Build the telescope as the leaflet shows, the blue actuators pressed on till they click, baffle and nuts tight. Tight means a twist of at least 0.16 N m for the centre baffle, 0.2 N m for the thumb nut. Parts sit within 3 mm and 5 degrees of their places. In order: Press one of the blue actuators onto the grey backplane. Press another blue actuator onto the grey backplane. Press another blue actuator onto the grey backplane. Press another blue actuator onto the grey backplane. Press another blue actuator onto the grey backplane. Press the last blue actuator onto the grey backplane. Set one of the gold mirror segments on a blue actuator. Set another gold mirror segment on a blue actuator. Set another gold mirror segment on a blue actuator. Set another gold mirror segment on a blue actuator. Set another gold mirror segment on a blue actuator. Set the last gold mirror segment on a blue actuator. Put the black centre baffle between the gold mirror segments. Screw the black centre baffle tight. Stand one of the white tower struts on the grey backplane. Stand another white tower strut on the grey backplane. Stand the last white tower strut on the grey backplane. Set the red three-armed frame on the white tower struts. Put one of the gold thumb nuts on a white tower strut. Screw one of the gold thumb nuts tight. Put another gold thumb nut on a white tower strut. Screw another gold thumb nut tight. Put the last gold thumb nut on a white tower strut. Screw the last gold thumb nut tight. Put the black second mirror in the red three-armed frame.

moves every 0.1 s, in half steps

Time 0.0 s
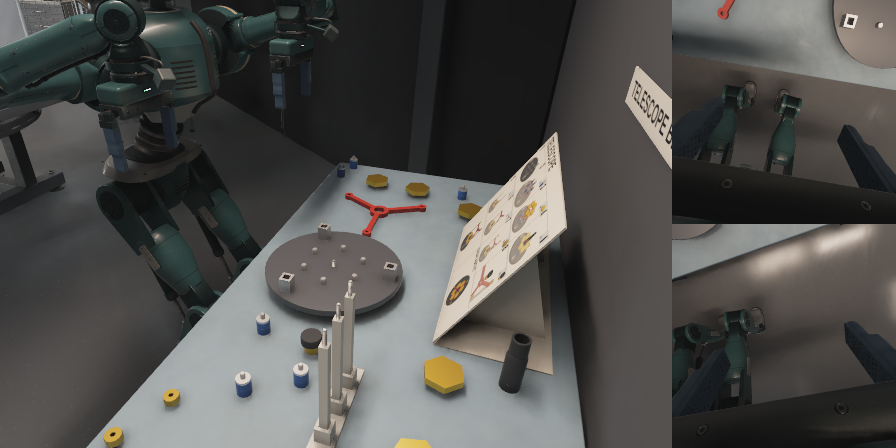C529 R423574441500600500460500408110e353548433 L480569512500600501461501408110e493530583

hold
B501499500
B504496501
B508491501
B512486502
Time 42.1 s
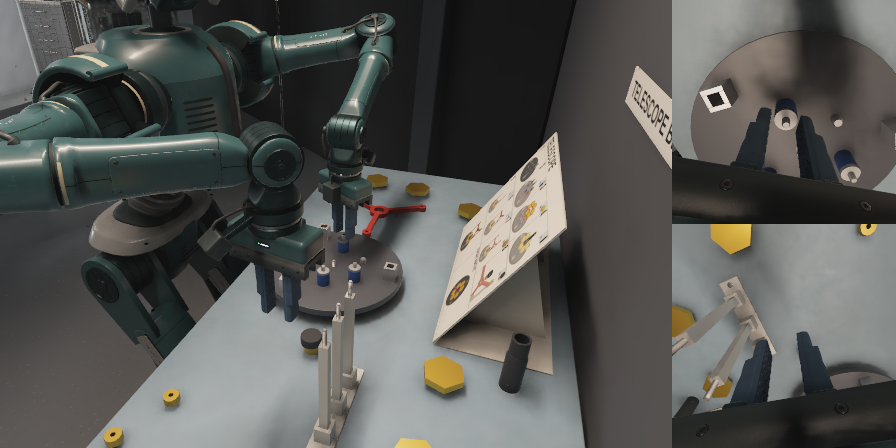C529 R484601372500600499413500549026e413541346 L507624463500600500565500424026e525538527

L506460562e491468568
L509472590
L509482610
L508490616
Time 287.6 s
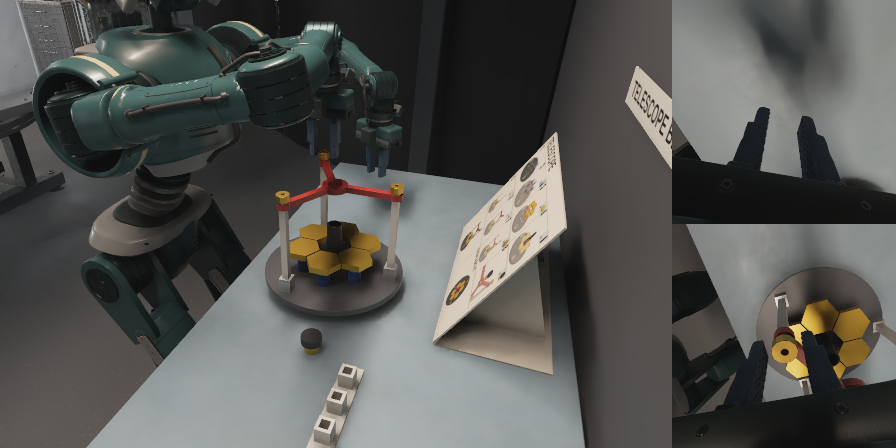C529 R496587477500600500594500465033e483535402 L529619525500600500565500424028e497551591

R500500500500496500500
R500500500500500500467
hold
hold
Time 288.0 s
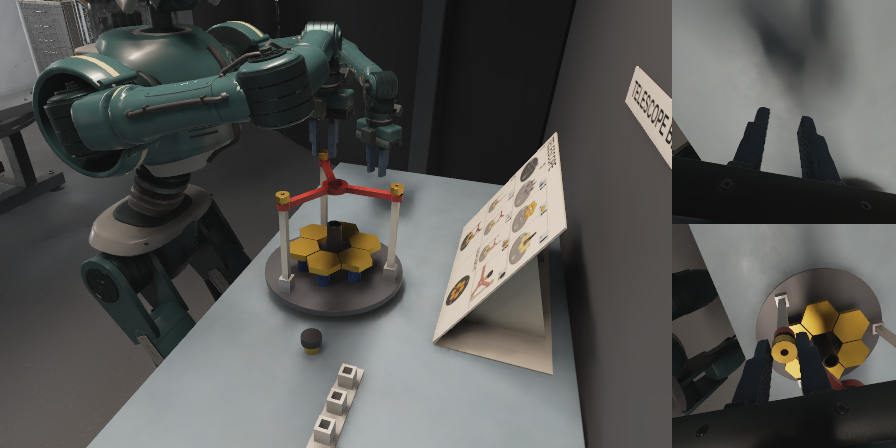C529 R496587477500600500594500465024e483535402 L529619525500600500565500424028e497551591

hold
hold
hold
R500500500501546498500
R500500500501592498500
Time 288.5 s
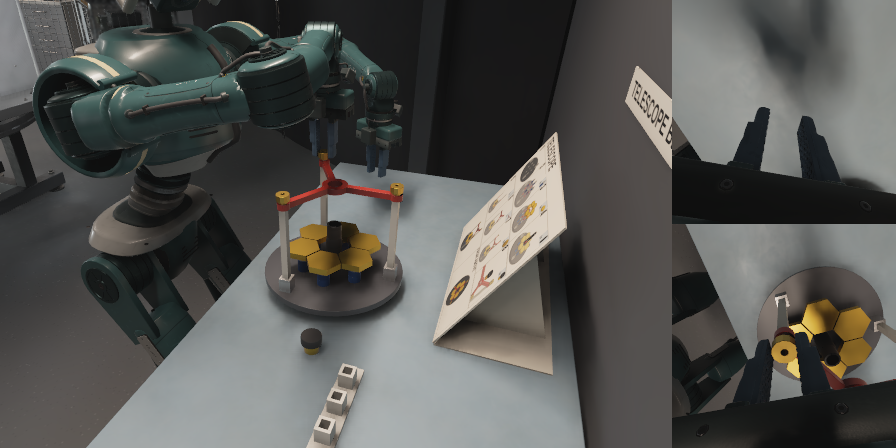C529 R496587477500600500593500462023e483535402 L529619525500600500565500424028e497551591

R501500498501612498500
R500500500502612496500e492472498
R500500500502614496500
R500500500503614497500
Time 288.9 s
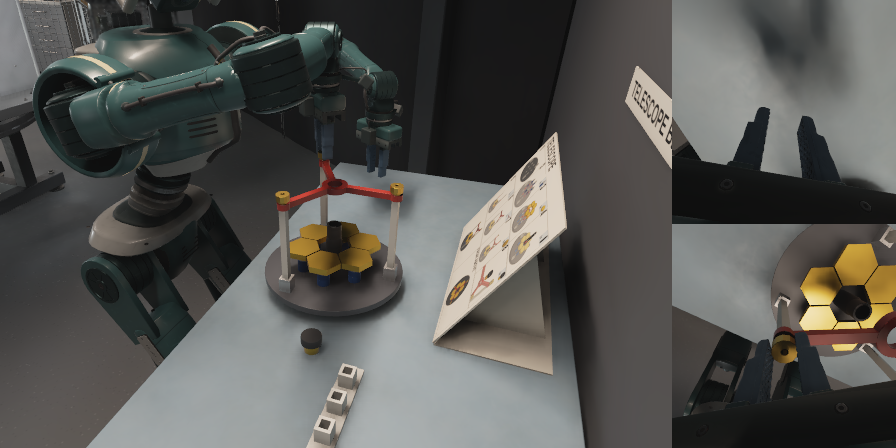C529 R496587476500600500528500404023e482530402 L529619525500600500565500424028e497551591

R500500500503614497500
R500500500503612499500e491472505
R499498502503612499500
R499498502502614496500
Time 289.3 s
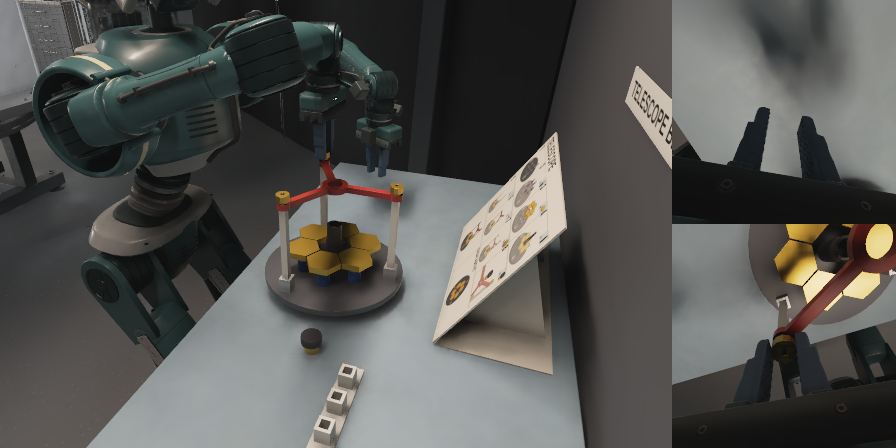C529 R496587476499600499449499414023e480525403 L529619525500600500565500424028e497551591

R499498502502614496500
R499498502503612497500
R501498503503614497500e486468507
R501498503503614497500
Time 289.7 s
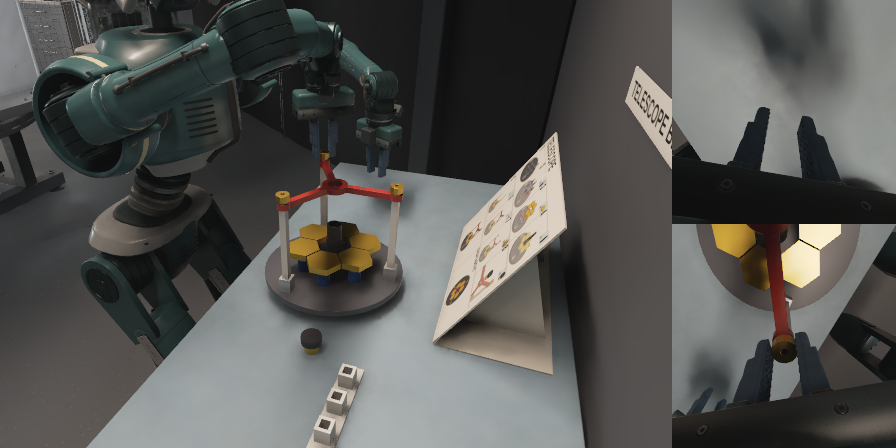C529 R495587476499600499402499479023e478519404 L529619525500600500565500424028e497551591

R501498503503614495500
R502498501503614495500e482462511
R504498502503614495500
R504498502502614496500
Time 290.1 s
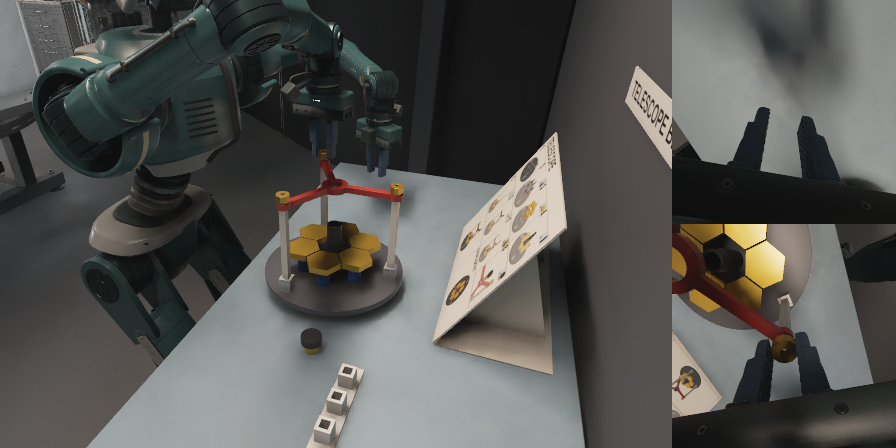C529 R495587476499600500418499558023e474512407 L529619525500600500565500424028e497551591

R502498501502612496500
R502496501502614496500e475458521
R502496501502614496500
R500496500502614496500
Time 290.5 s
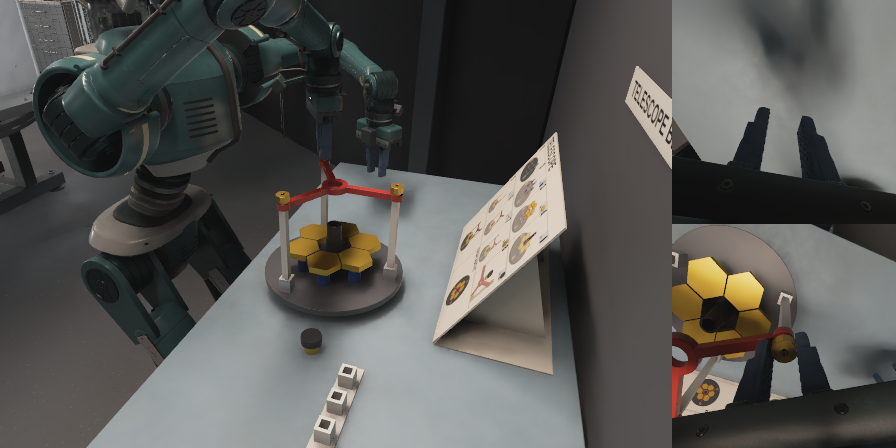C529 R495587477499600500477500597023e470505411 L529619525500600500565500424028e497551591

R500496500502612496500
R500496500503612499500e468462531
R500496500503612499500
R500496500502614496500
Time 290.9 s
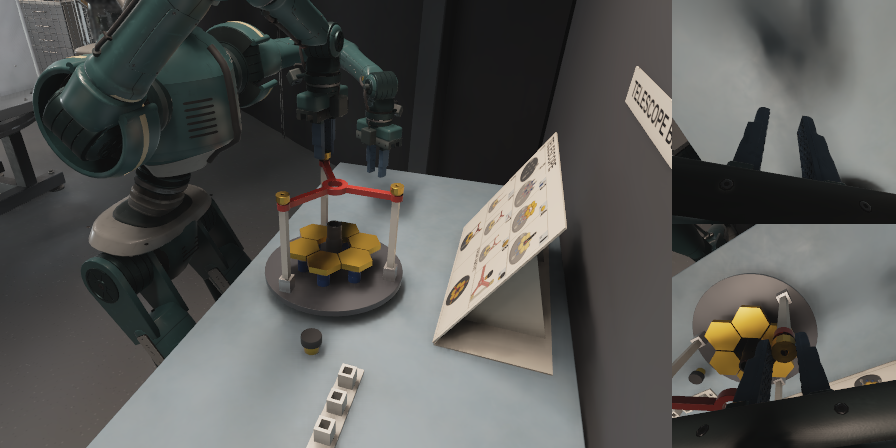C529 R495587476499600500563501577023e464497417 L529619525500600500565500424028e497551591

R500496500502614496500
R500496500503606497510
R502496501501568498500
R502498501501526498500
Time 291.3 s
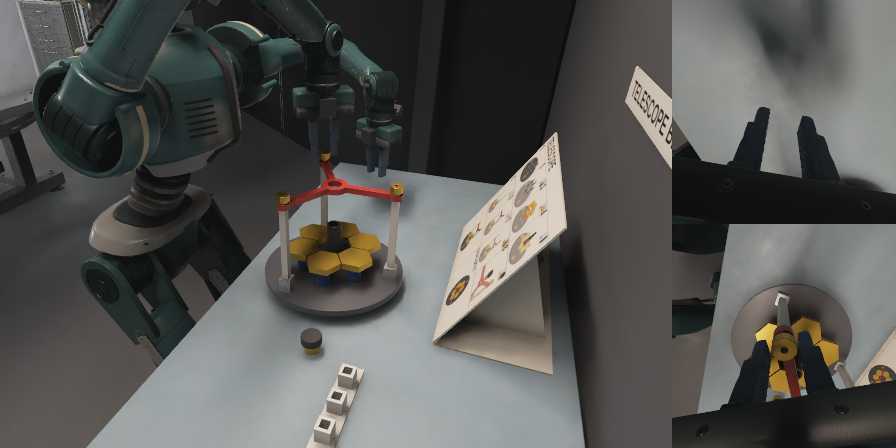C529 R496587477500600500598500519032e458492424 L529619525500600500565500424028e497551591

R500502500500504500500
R498502499500492500500
R498500499499454502500
R500500500497412501500
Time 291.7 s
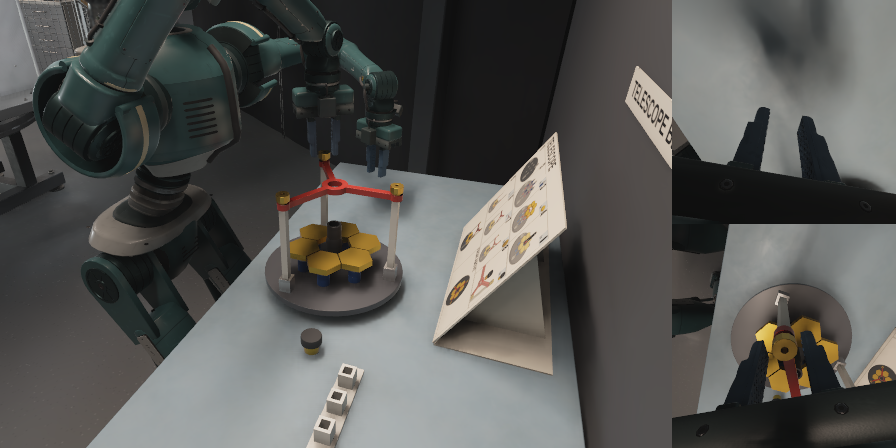C529 R495587477500600500598500522033e459492423 L529619525500600500565500424028e497551591

R503502499497392501500
R501502498497388501500
R500500500499386502500
R500500500499386502500
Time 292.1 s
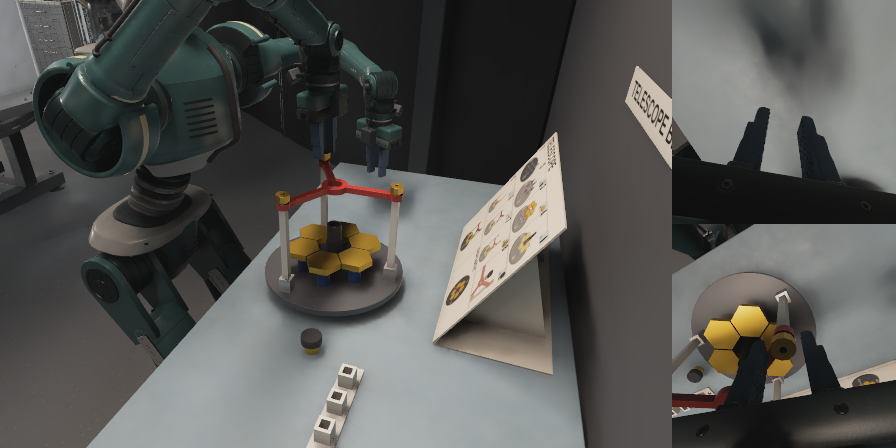C529 R496587477500600500554500584033e466499415 L529619525500600500565500424028e497551591

R500502500497388501500
R500502500497388501500
R499502502497386501500
R500500500499388502500
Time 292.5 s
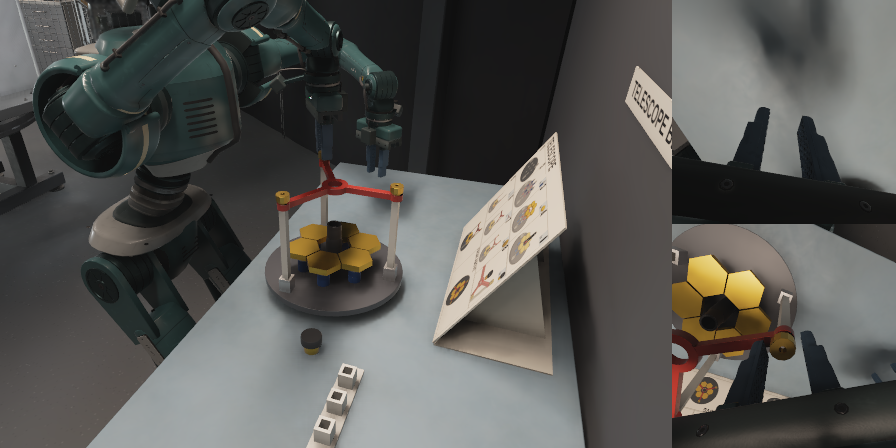C529 R496587477500600500465500594033e472507409 L529619525500600500565500424028e497551591

R500500500498386504500e519532482
R500502500497386503500
R500502500497386501500
R500500500499386502500
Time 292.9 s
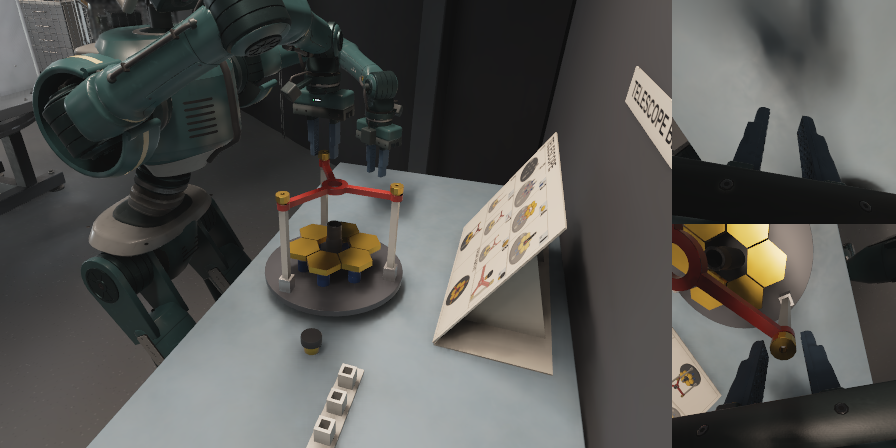C529 R496587477500600500408500538033e476514406 L529619525500600500565500424028e497551591

R500500500499386502500
R500502500497388501500
R500502500497386501500
R500500500497388503500e510524493
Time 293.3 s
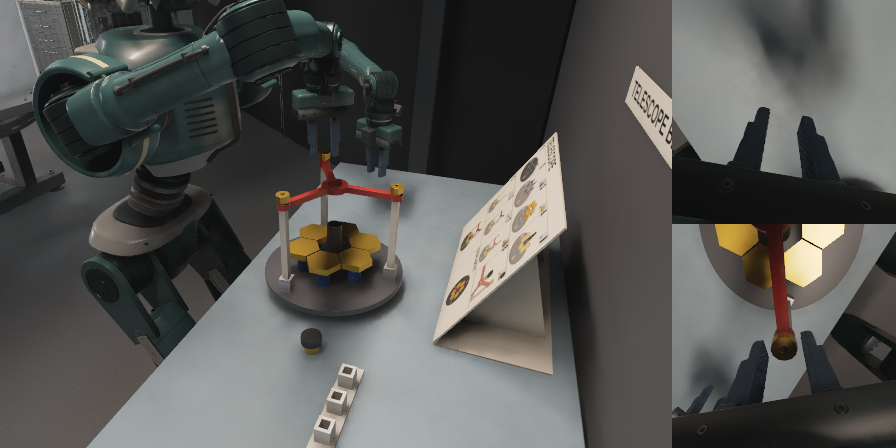C529 R496587476500600500409500458033e479522403 L529619525500600500565500424028e497551591

R500500500497386503500
R499500502497386501500
R499500502499388502500
R500500500498388504500
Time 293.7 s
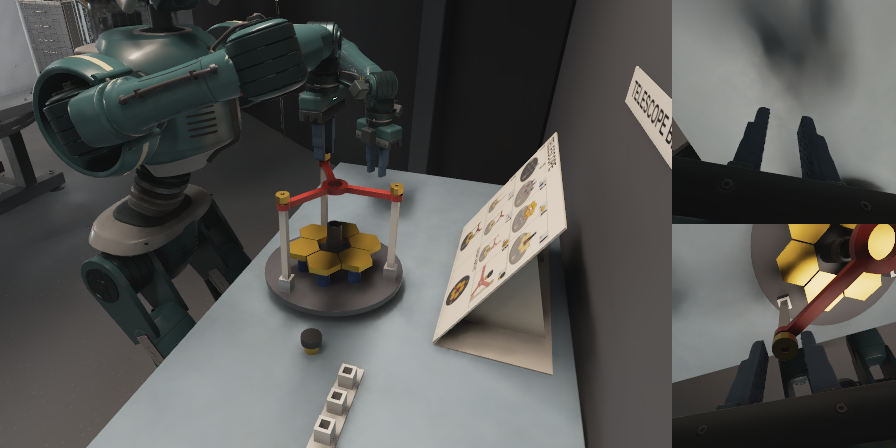C529 R496587477500600500469500405033e481527402 L529619525500600500565500424028e497551591

R498502499497388503500
R500502500497388501500
R500500500497386501500e504516500
R500500500498386504500
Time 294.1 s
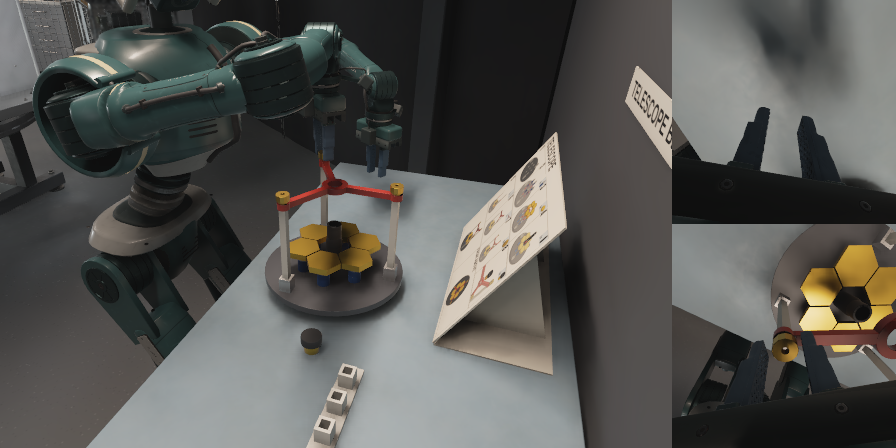C529 R496587476500600500548500412033e482532402 L529619525500600500565500424028e497551591

R500500500498386504500
R500502500497394501500
R500500500498432499500
R499500502500474500500
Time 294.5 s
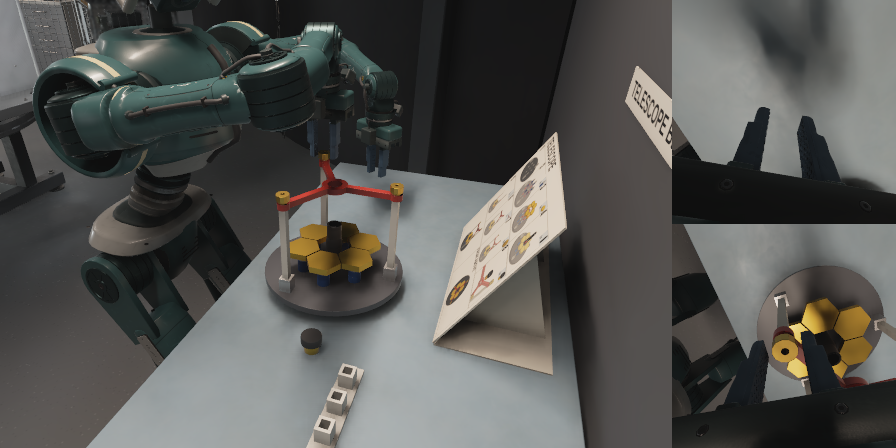C529 R496587476500600500592500461033e483536402 L529619525500600500565500424028e497551591

R500500500
R500500500500500500467
hold
hold
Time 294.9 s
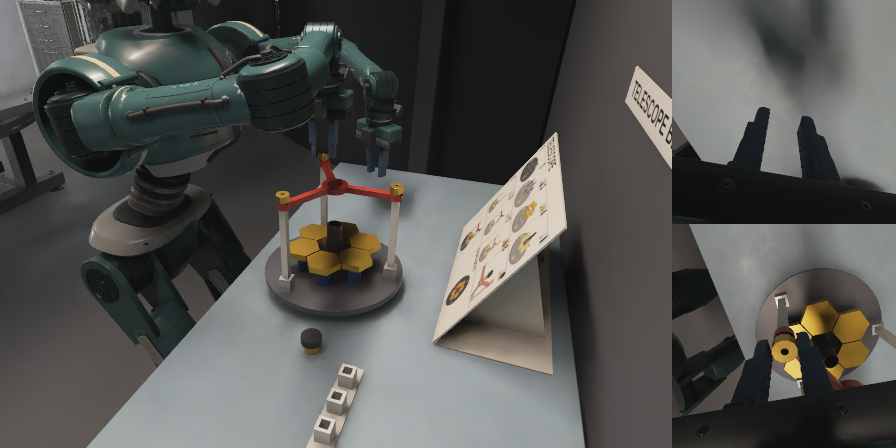C529 R495587476500600500594500466024e483536402 L529619525500600500565500424028e497551591

hold
hold
hold
R500500500500546500500
R501500498501592498500
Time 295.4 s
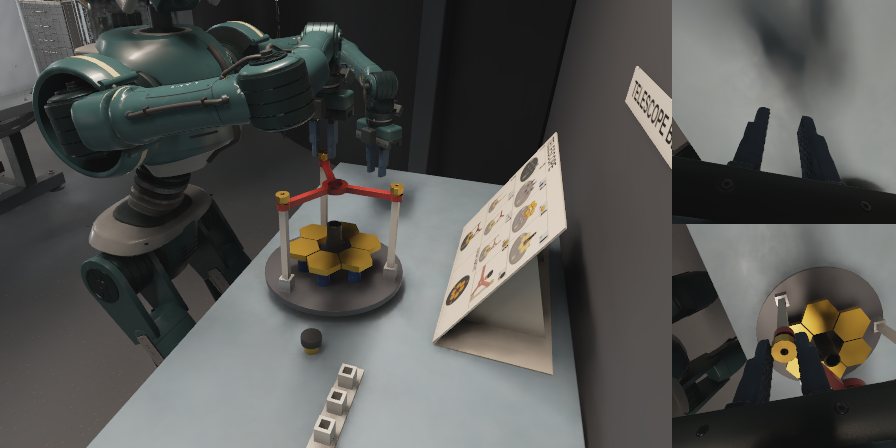C529 R495587476500600500593500463023e483536402 L529619525500600500565500424028e497551591

R500500500501612498500e494474499
R500500500502614496500
R500500500502612496500
R500500500503614497500
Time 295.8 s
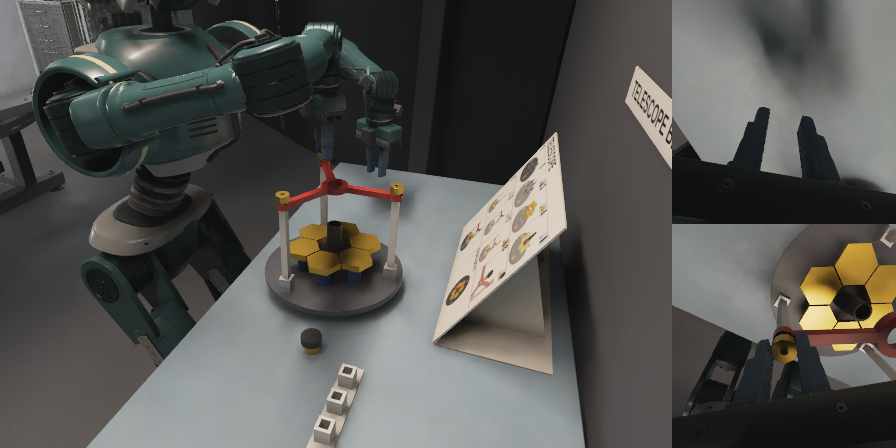C529 R495587476500600500528500404023e482531402 L529619525500600500565500424028e497551591

R500500500503612497500e491474500
R500500500502614496500
R500500500501614498500
R500498500503614499500
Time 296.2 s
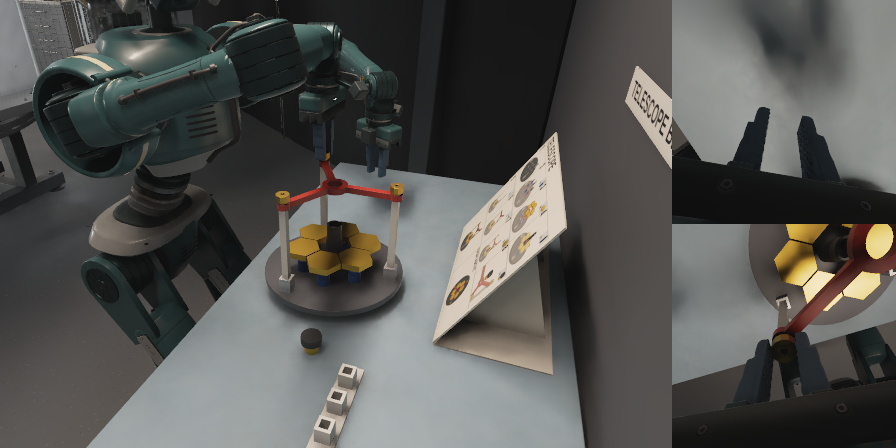C529 R495587476500600499449499414023e480526403 L529619525500600500565500424028e497551591

R500498500503614497500e488468503
R502498501503614497500
R501498503502612496500
R501498503502614496500
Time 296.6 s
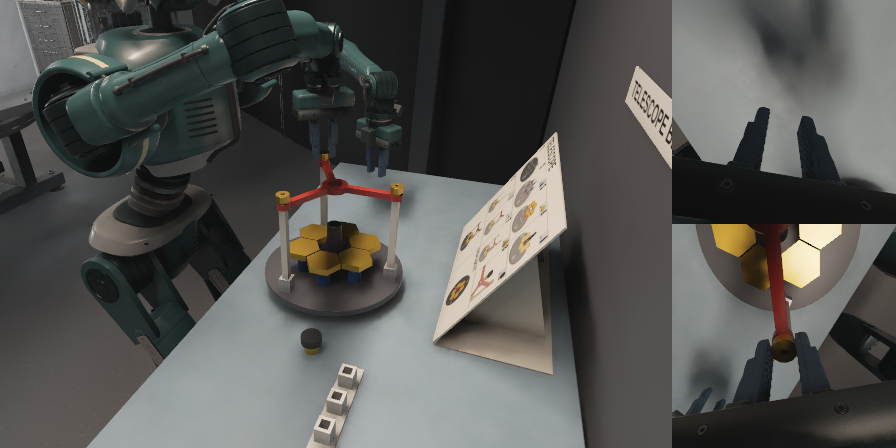C529 R495587476499600499402499478023e478520404 L529619525500600500565500424028e497551591

R502498501503614495500e483464508
R502498501503614495500
R503498499502612496500
R503498499502612496500e480460515
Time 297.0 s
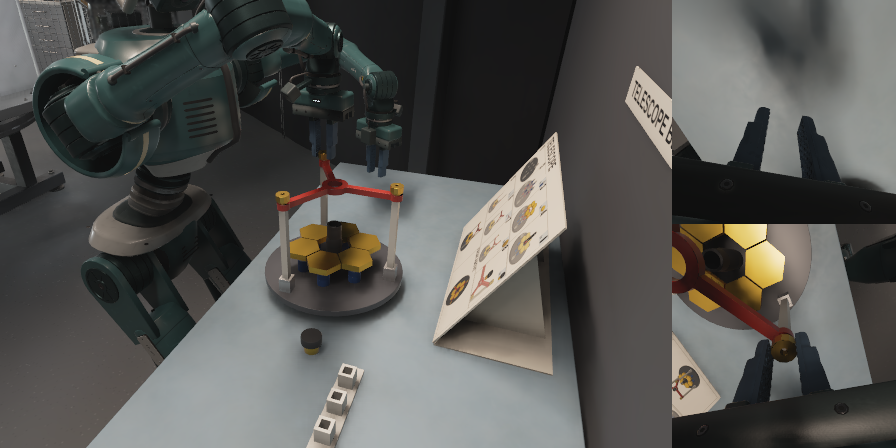C529 R495587476499600500418499557023e475514406 L529619525500600500565500424028e497551591

R503498499502614496500
R500496500500614496500
R500496500500614496500
R500496500502612496500
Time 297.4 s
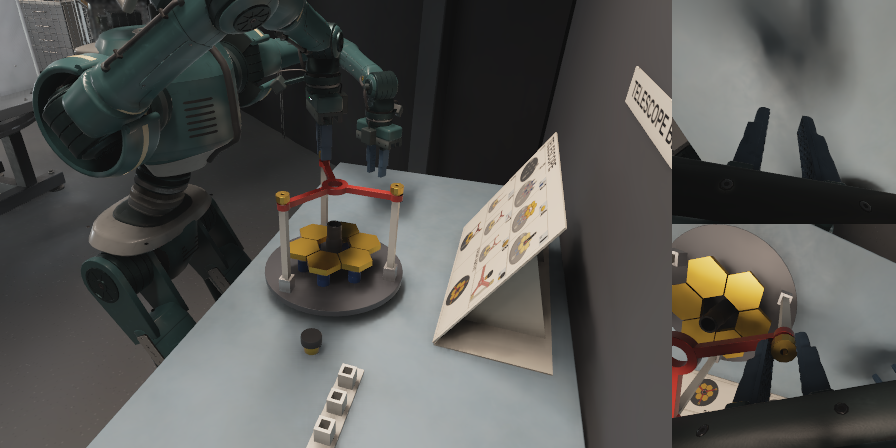C529 R495587476500600500486500599023e471506410 L529619525500600500565500424028e497551591

R500496500501614498500e469458530
R500498500501614498500
R500498500501614498500
R500496500502612496500
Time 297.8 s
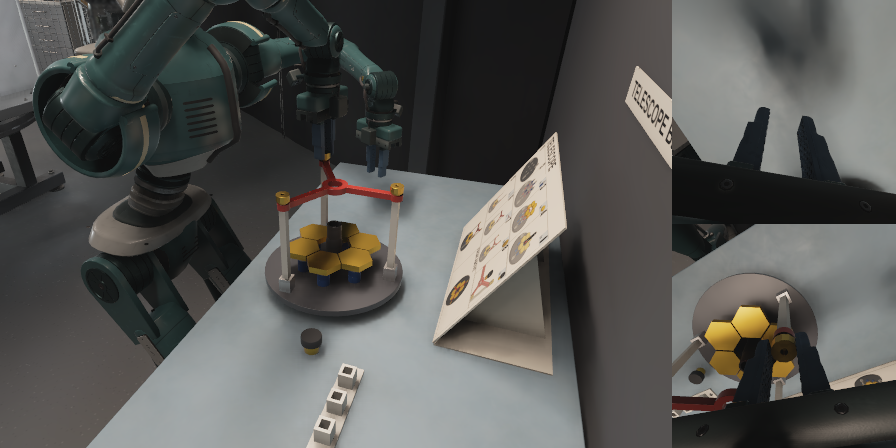C529 R495588476499600499563501577023e465498416 L529619525500600500565500424028e497551591

R500496500503612497500
R500496500503606497510
R500496500501568498500
hold
